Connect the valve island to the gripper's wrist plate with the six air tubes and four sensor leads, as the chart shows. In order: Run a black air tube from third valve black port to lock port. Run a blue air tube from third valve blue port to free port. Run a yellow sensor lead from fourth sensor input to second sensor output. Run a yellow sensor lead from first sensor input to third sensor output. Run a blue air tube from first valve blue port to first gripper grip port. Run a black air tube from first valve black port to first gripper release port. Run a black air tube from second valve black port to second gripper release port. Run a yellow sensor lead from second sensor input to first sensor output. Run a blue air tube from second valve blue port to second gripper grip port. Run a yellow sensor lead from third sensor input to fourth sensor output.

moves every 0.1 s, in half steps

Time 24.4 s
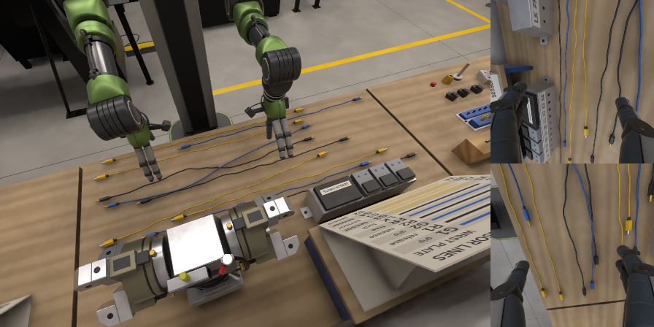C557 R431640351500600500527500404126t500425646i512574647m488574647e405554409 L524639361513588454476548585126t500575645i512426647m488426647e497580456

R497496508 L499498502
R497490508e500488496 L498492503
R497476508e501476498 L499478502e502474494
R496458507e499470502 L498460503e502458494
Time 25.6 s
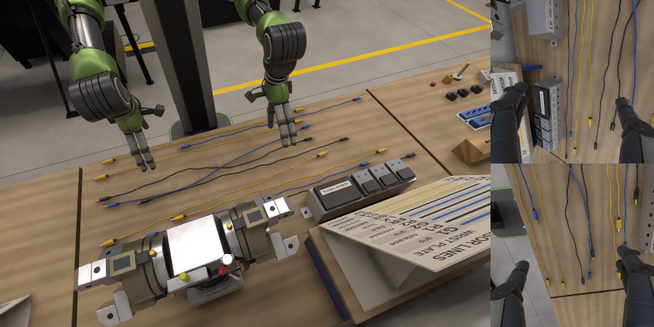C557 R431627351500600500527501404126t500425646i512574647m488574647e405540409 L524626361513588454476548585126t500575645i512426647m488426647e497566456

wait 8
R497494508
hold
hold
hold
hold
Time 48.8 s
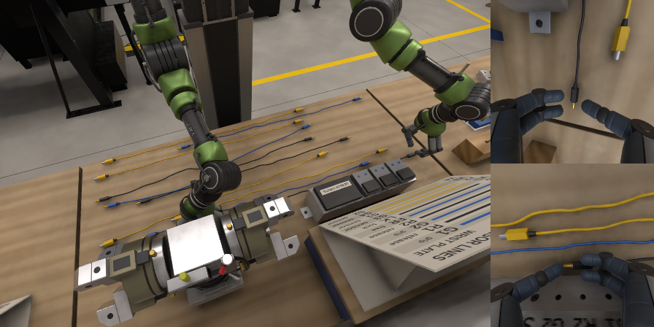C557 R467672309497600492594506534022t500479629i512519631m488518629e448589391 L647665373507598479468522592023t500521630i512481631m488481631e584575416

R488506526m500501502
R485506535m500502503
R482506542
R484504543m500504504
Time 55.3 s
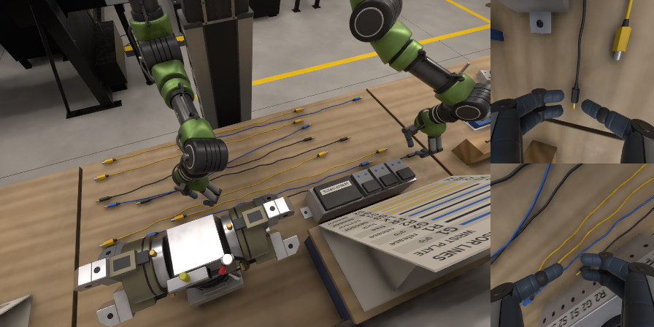C557 R467658324508599494596491474022t500479629i512519631m488519631e443590400 L647665373507598479468522592023t500521630i512481631m488481631e585575416

R497510501500458511500
R497512501498458510500
R497514501498458510500
R497514501498458510500
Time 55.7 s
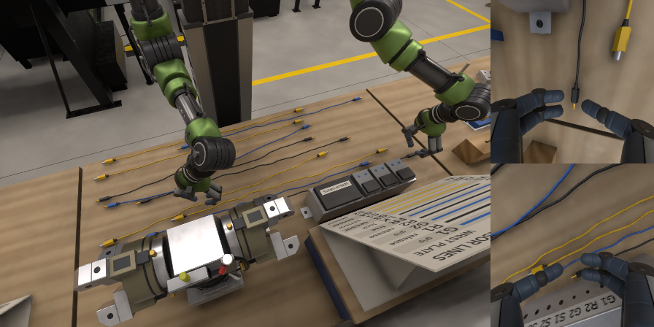C557 R467661324503600496600497500022t500479629i512519631m488519631e443591402 L647665373507598479468522592023t500521630i512481631m488481631e585575416

R497516501497458509500
R497516501497460509500
R499516502495464509500
R499516502495472507500
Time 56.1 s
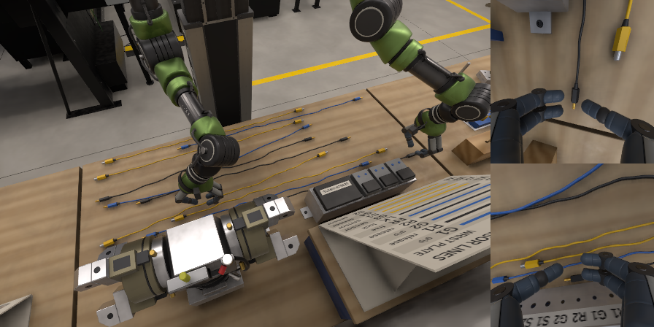C557 R467663323498600494597503524022t500479629i512519631m488519631e442591404 L647665373507598479468522592023t500521630i512481631m488481631e585575416

R497512503496480505500
R497508501499488502500
R497502501499494502500
hold
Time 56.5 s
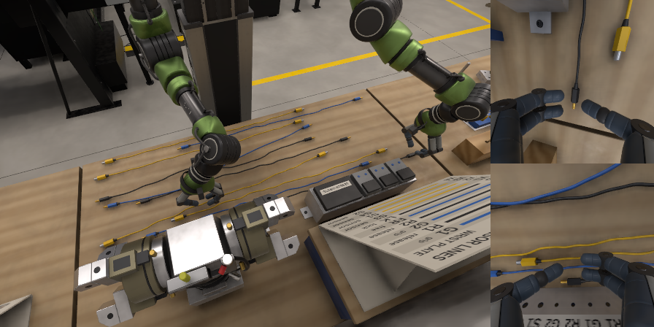C557 R467665324496600493594506534022t500479629i512519631m488519631e441591405 L647665373507598479468522592023t500521630i512481631m488481631e585575416

hold
hold
R500506472
R500512442
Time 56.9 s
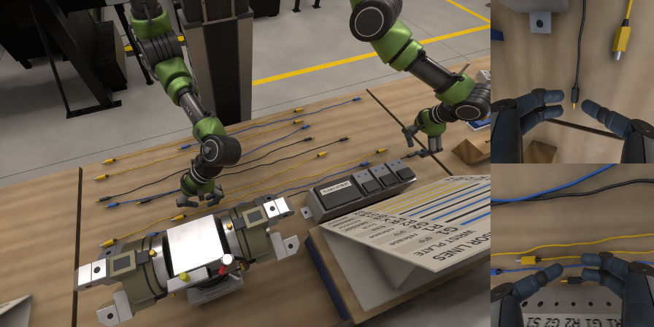C557 R467666321496600493594506534022t500479629i512519631m488519631e441591405 L647665373507598479468522592023t500521630i512481631m488481631e585575416

R501520422
R500524425
R501526447
R500524472
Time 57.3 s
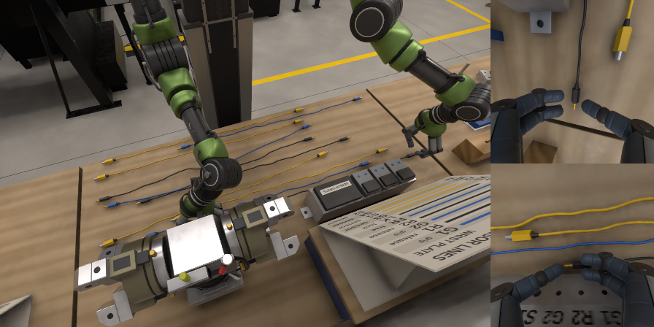C557 R467670309496600493594506534022t500479629i512519631m488519631e447589393 L648665373507598479468522592023t500521630i512481631m488481631e585575416

R499518491
R498512499
R495508509
R493508514
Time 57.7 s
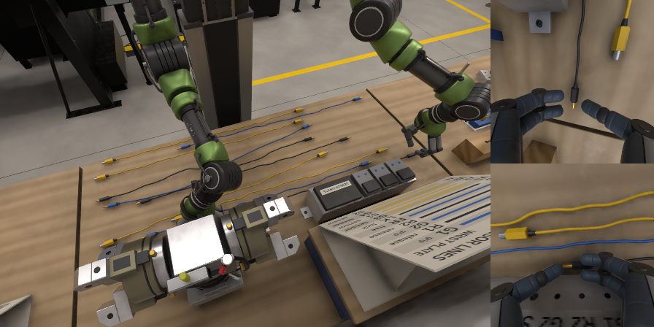C557 R468672309496600492594506534022t500479629i512519631m488518629e448589391 L647665373507598479468522592023t500521630i512481631m488481631e584575416

R488506527m500502502
R483506539
R481506546
R481504544m500504504
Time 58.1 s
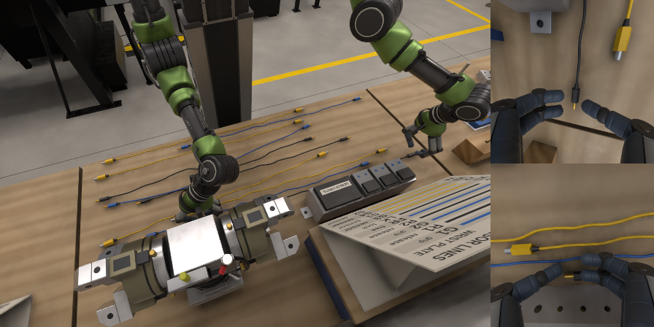C557 R465673315497600492594506534022t500479629i512519631m488518630e445590396 L647665373507598479468522592023t500521630i512481631m488481631e585575416

R486502533
R490496520m500501500
R496488511501506498500m500499499
R500480506501516496500
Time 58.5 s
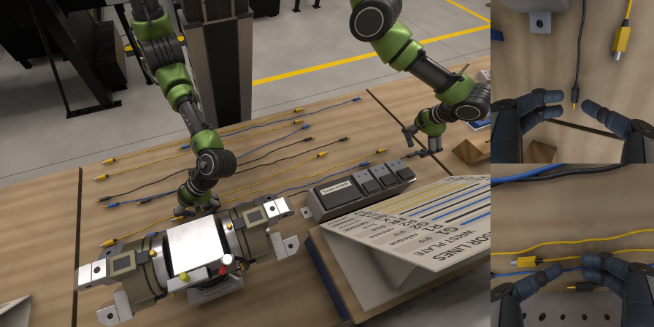C557 R464672318497600493595506532023t500479629i512519631m488520631e443590400 L647665373507598479468522592023t500521630i512481631m488481631e585575416

R500478504502528494500m500499499
R500482504502538494500
R501484503503542493500
R504488501503544493500
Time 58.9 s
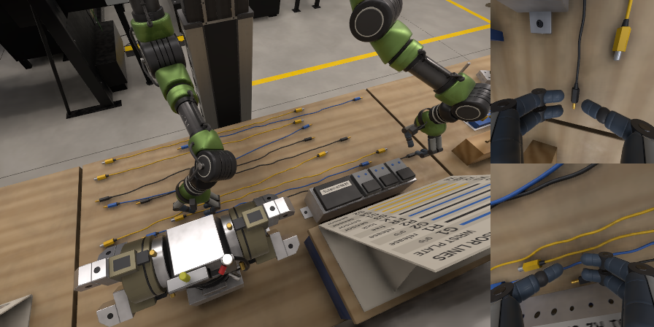C557 R465668318499600494599501510022t500479629i512519631m488519631e444590398 L647665373507598479468522592023t500521630i512481631m488481631e585575416

R503490503503544491500
R503494503503546493500
R503494503501546492500
R502496505501544492500
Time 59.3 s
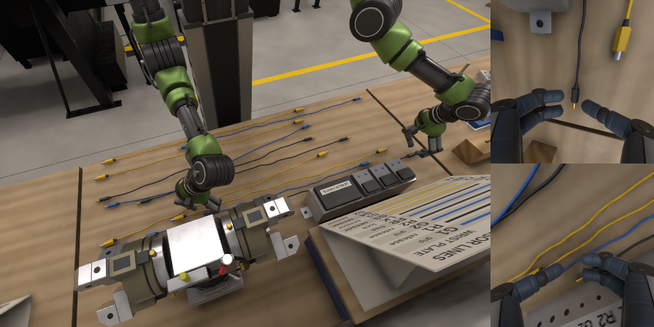C557 R466667319503600495598497482022t500479629i512519631m488519631e446590395 L647665373507598479468522592023t500521630i512481631m488481631e585575416

R502496505501544492500
R502496505499544491500
R502496505499546491500
R502498505499544491500
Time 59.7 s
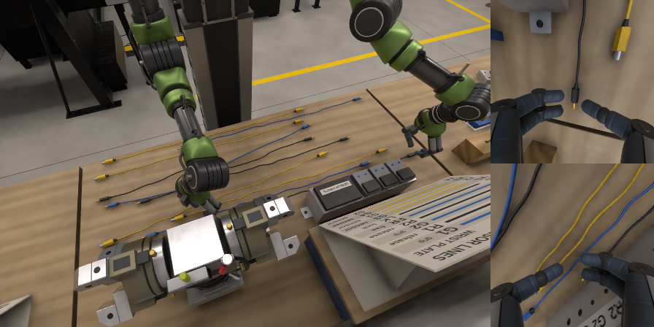C557 R467667320506600493589491456022t500479629i512519631m488519631e446589393 L647665373507598479468522592023t500521630i512481631m488481631e584575416

R502498505499544491500
R502498505496544492500
R502498507496546492500
R502500507496544492500
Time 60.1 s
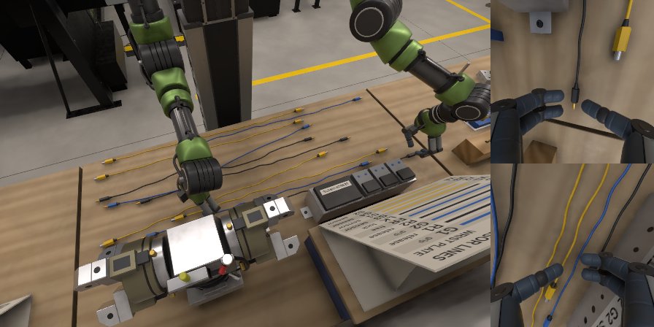C557 R468667320508599489574487434022t500479629i512519631m488519631e445589393 L647665373507598479468522592023t500521630i512481631m488481631e585575416

R502502505496544492500
R503502503495544492500
R504502501494546493500
R504502501494544493500
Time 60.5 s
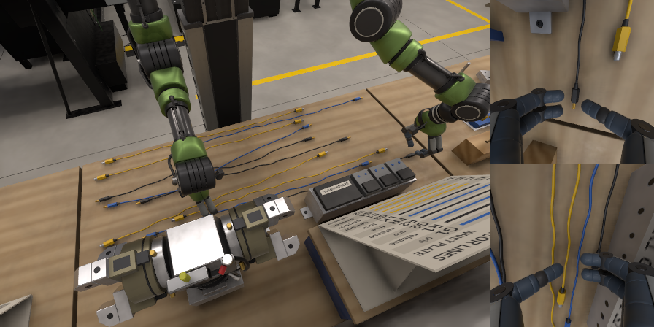C557 R468667321509598484552481417022t500479629i512519631m488519631e444590394 L647665373507598479468522592023t500521630i512481631m488481631e585575416

R503502503496538494500
R503502503495532496500
R501504503497522497500
hold
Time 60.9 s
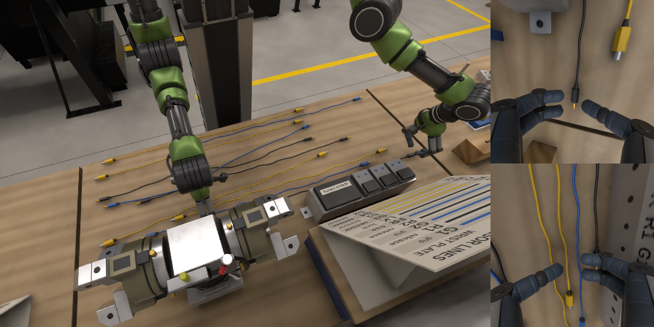C557 R469668321508598480536478409022t500479629i512519631m488519631e443590396 L647665373507598479468522592023t500521630i512481631m488481631e585575416

R499502502499506497500
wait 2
R497498501500500500500
hold
R497496501
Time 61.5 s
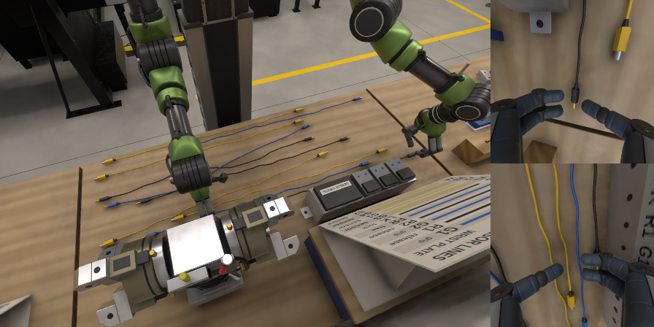C557 R469668321508598479534478409022t500479629i512519631m488519631e443590396 L647665373507598479468522592023t500521630i512481631m488481631e585575416

R497486503496500499500
R495470507494500498500
R493448512489500496500
R494434517483498494500
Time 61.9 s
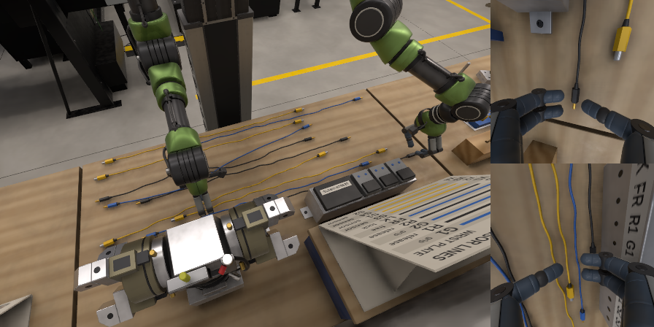C557 R469662322509596475534473410022t500479629i512519631m488519631e442590400 L647665373507598479468522592023t500521630i512481631m488481631e585575416

R494434517483498494500
R494446515487500495500
R494466511
R496486505498500499500
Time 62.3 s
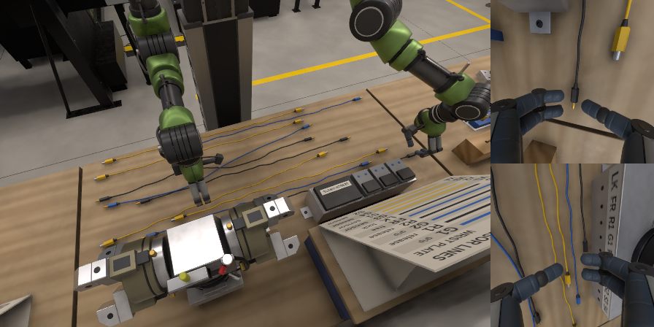C557 R468653324512594468533466412022t500479629i512519631m488519631e439591408 L647665373507598479468522592023t500521630i512481631m488481631e585575416

hold
hold
hold
hold
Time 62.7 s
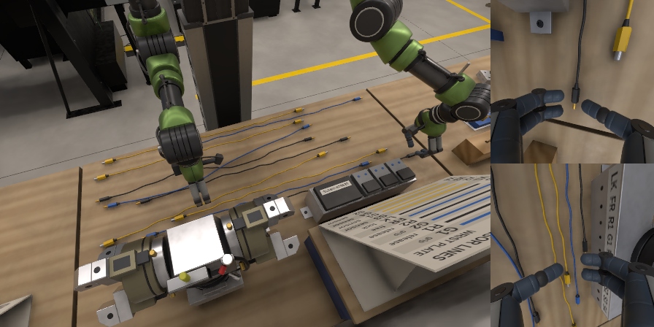C557 R468653324512594468533466412022t500479629i512519631m488519631e439591408 L647665373507598479468522592023t500521630i512481631m488481631e585575416

R497498503500494500500
R497500503497484501500
R496502500497474501500
R497504501499466504500
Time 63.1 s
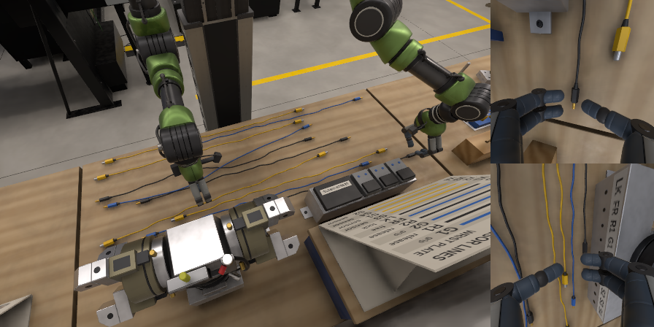C557 R468653324515594469543466416022t500479629i512519631m488519631e439591408 L647665373507598479468522592023t500521630i512481631m488481631e585575416

R496504500500460506500
R497504501504458508500
R496506500505458508500
R496506499507460509500
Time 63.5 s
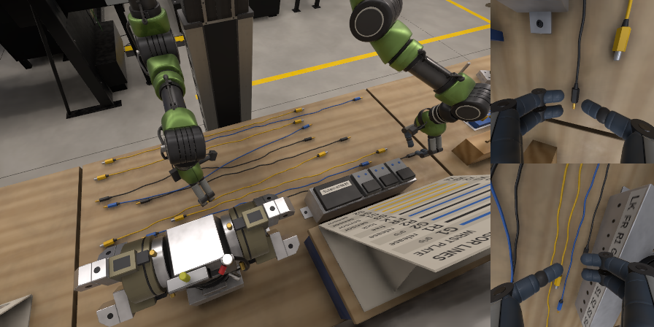C557 R468655324517595475564470429022t500479629i512519631m488519631e439591407 L647665373507598479468522592023t500521630i512481631m488481631e585575416

R498506499507460511500
R498506499508460512500
R497506501510460512500
R496506499510462514500
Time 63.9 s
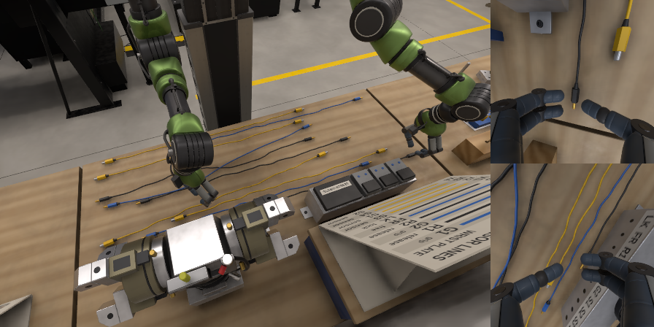C557 R467656324516598484581478446022t500479629i512519631m488519631e441591404 L647665373507598479468522592023t500521630i512481631m488481631e585575416

R498508499510462514500
R498508499510460514500
R498508499506460513500
R497510501504460512500
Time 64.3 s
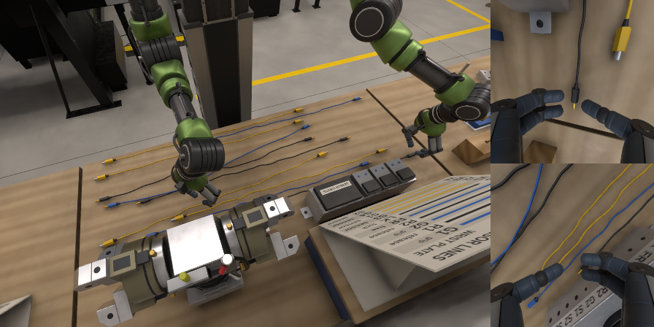C557 R467658324510599493593488466022t500479629i512519631m488519631e443590400 L647665373507598479468522592023t500521630i512481631m488481631e585575416

R497510501502460511500
R497510501500460511500
R497512501500458511500
R497512501498458510500
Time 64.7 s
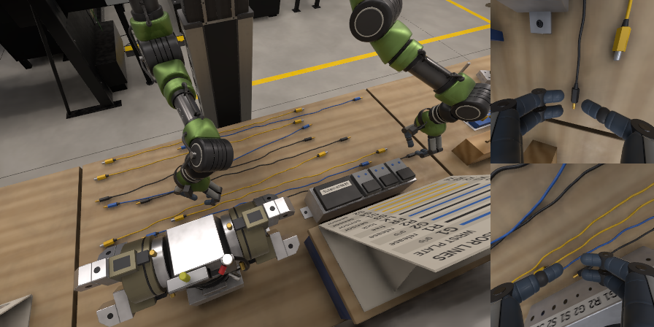C557 R467660324505600495599495491022t500479629i512519631m488519631e443590401 L647665373507598479468522592023t500521630i512481631m488481631e585575416

R497514501498458510500
R499514502498460510500
R499516502497460509500
R497516501497460509500
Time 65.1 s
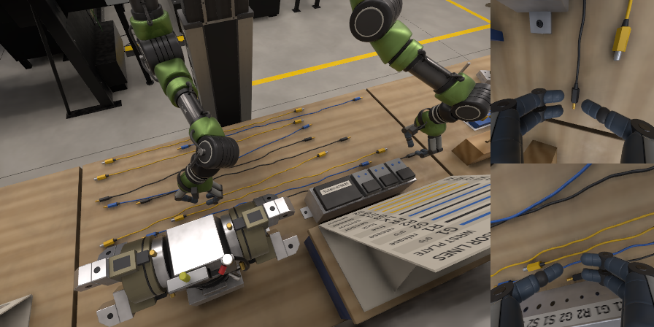C557 R467662324500600495599501516022t500479629i512519631m488519631e442591403 L647665373507598479468522592023t500521630i512481631m488481631e585575416

R497516503495464509500
R497516503495470507500
R497512501496480505500
R497508501499488502500
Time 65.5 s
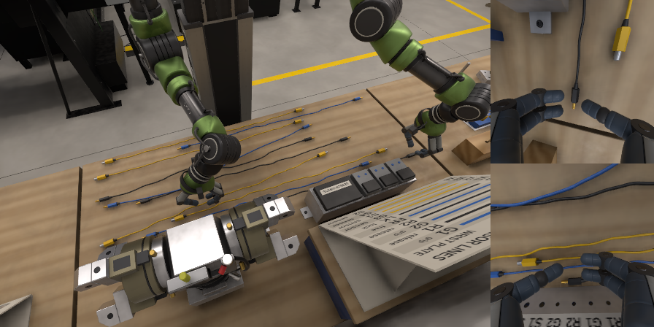C557 R467665324497600493594506532022t500479629i512519631m488519631e441591405 L647665373507598479468522592023t500521630i512481631m488481631e585575416

hold
R497500501500498500500
hold
hold
R500506472
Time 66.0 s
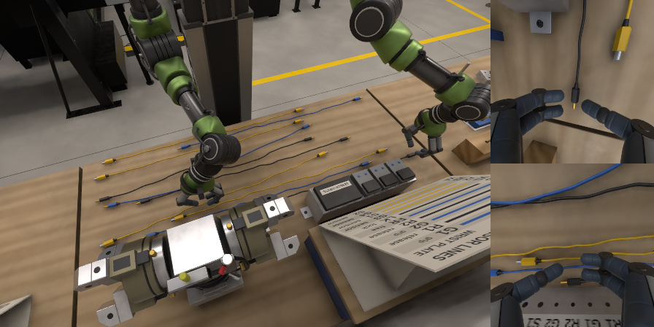C557 R467665324496600493594506534022t500479629i512519631m488519631e441591405 L647665373507598479468522592023t500521630i512481631m488481631e585575416

R500512442
R501520422
R500524425
R501526447
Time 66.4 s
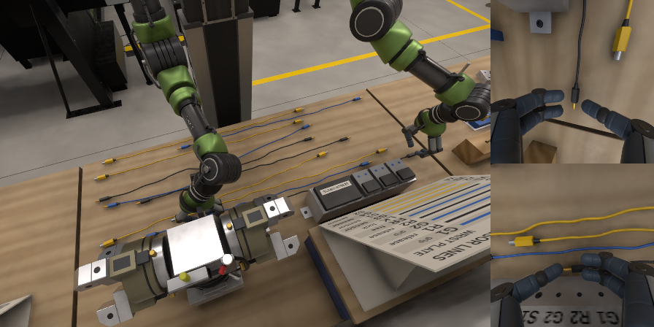C557 R467669311496600493594506534022t500479629i512519631m488519631e446590395 L647665373507598479468522592023t500521630i512481631m488481631e585575416

R500524472
R499518491
R497512501
R495508507
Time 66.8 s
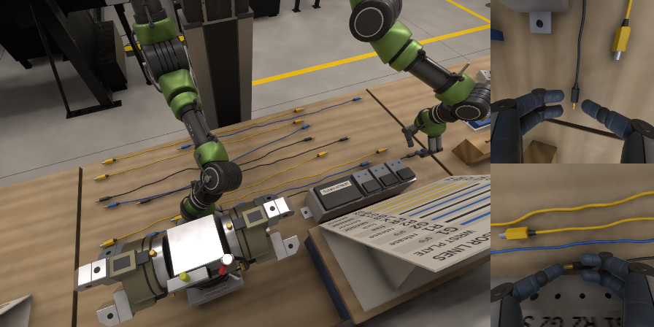C557 R468672309497600492594506534022t500479629i512519631m488518629e448589391 L647665373507598479468522592023t500521630i512481631m488481631e584575416

R493508514
R488506527m500502502
R483506539m500502503
R481506546m500503504
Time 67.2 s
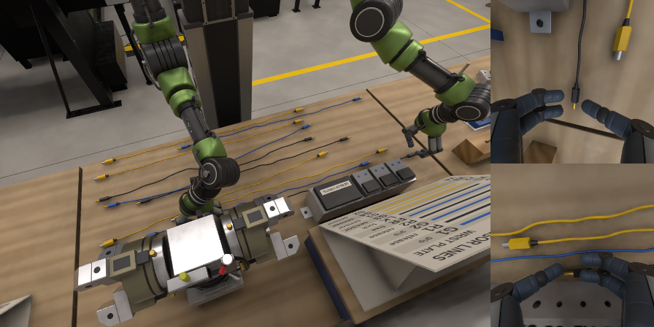C557 R466672312497600492594506534021t500479629i512519631m488517628e446589394 L648665373507598479468522592023t500521630i512481631m488481631e585575416

R481504544m500504504
R486500533
R492496521m500500499
R496488511501508498500
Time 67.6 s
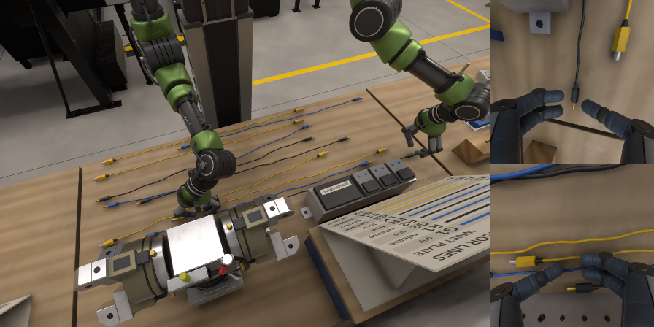C557 R464672318496600493594506534023t500479629i512519631m488520631e443590400 L647665373507598479468522592023t500521630i512481631m488481631e585575416

R500482506501516496500
R500478504502528494500
R501480503502536494500
R501484503503542493500
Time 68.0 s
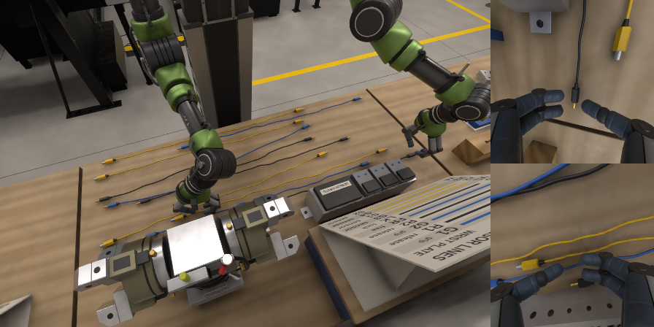C557 R464669319498600494599503517022t500479629i512519631m488519631e444590399 L647665373507598479468522592023t500521630i512481631m488481631e585575416

R504488501503544493500
R503492503503544493500
R503492503503544493500
R503494503503544493500
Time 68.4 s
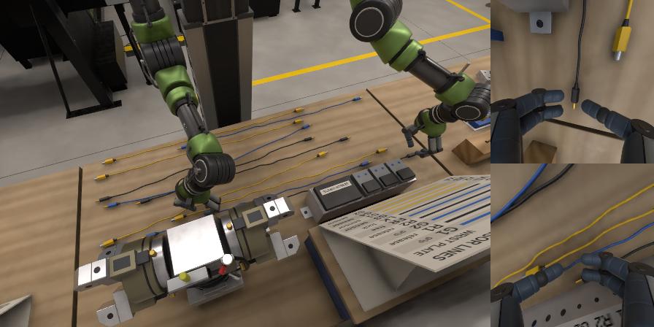C557 R465668319502600495599498490022t500479629i512519631m488519631e445590396 L647665373507598479468522592023t500521630i512481631m488481631e585575416

R502494505501546492500
R502496505501544492500
R502496505499544491500
R502496505499544491500
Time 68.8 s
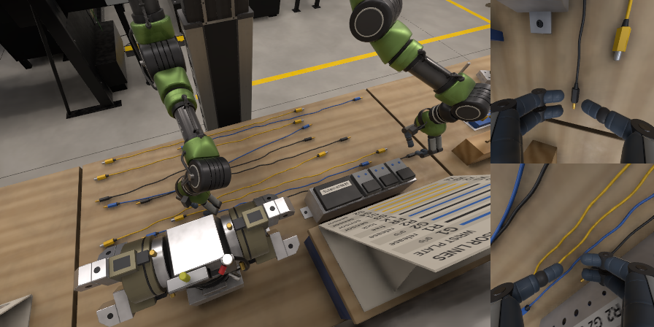C557 R466667320505600494593493463022t500479629i512519631m488519631e446589393 L647665373507598479468522592023t500521630i512481631m488481631e585575416

R502498505499544491500
R502498505499544491500
R502500505497544490500
R502500507496546492500
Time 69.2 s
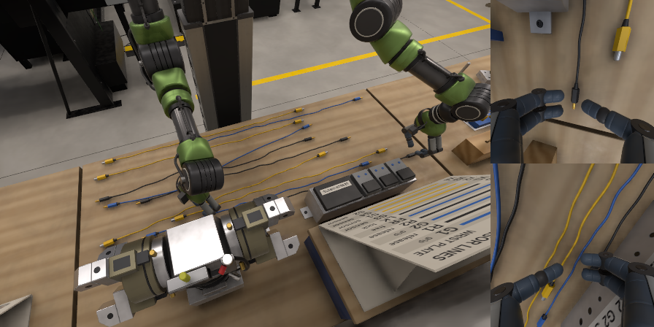C557 R467667320508599491579488440022t500479629i512519631m488519631e445589393 L647665373507598479468522592023t500521630i512481631m488481631e585575416

R502500507496546492500
R502500505496544492500
R503500503494544493500
R504502501494544493500
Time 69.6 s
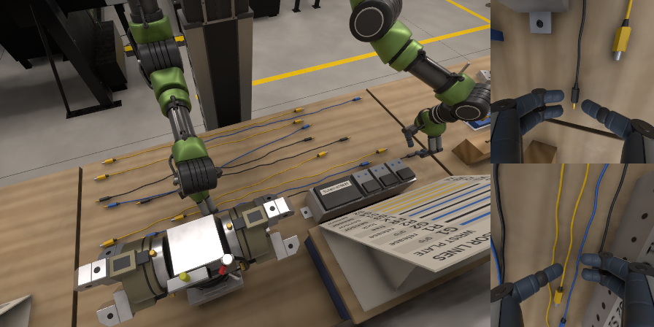C557 R468667321509599485559483421022t500479629i512519631m488519631e444590394 L647665373507598479468522592023t500521630i512481631m488481631e585575416

R504502501494544493500
R503504503496538494500
R503504503495530496500
R501504503497520497500
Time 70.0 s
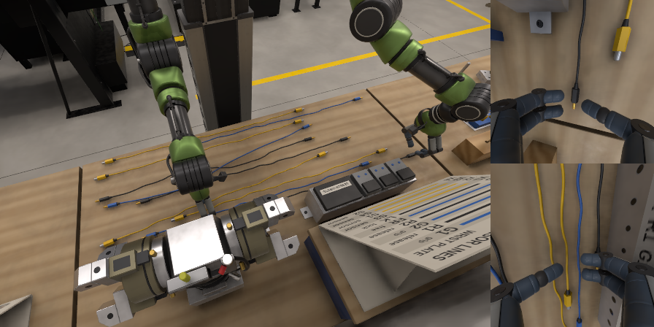C557 R469668321508598480539479411022t500479629i512519631m488519631e443590395 L647665373507598479468522592023t500521630i512481631m488481631e585575416

R499502502499514497500
hold
hold
hold
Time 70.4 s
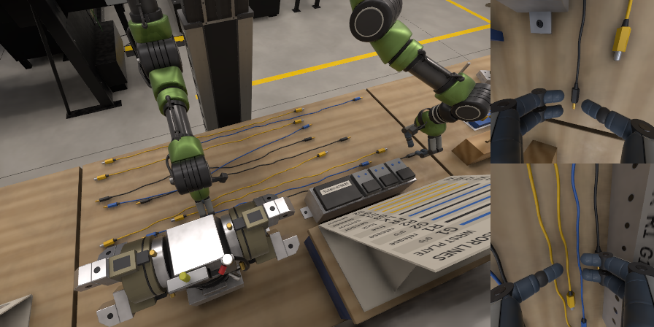C557 R469668321508598480535478409022t500479629i512519631m488519631e443590396 L647665373507598479468522592023t500521630i512481631m488481631e585575416

R497486503496500499500
R497468507493500497500
R495446513487500495500
R494434517483498494500
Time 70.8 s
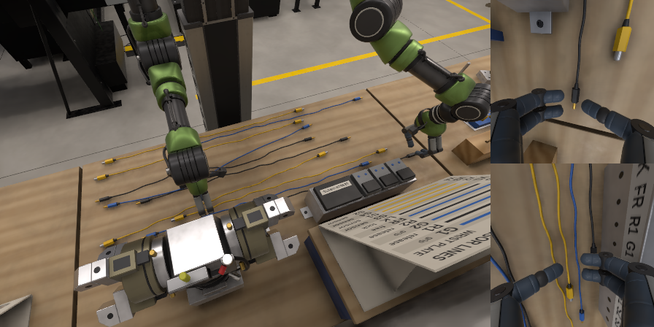C557 R469662322510596475535473410022t500479629i512519631m488519631e442590400 L647665373507598479468522592023t500521630i512481631m488481631e585575416

R492434516483498494500
R493446514487500495500
R494468511
R496486505498500499500
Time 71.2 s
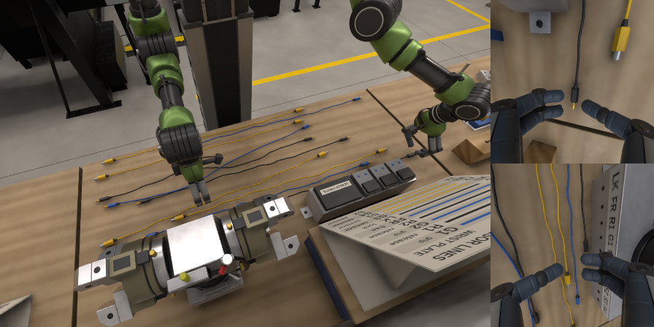C557 R468653324512594468534466412022t500479629i512519631m488519631e439591408 L647665373507598479468522592023t500521630i512481631m488481631e585575416

hold
R498498499502500501500
hold
hold
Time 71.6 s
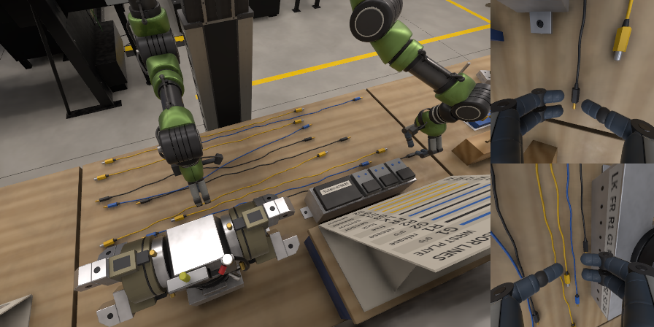C557 R468653324512594469534467412022t500479629i512519631m488519631e439591407 L647665373507598479468522592023t500521630i512481631m488481631e585575416

hold
R497500503497492501500
R497502501497482501500
R497502501497470501500
R497504501499462504500
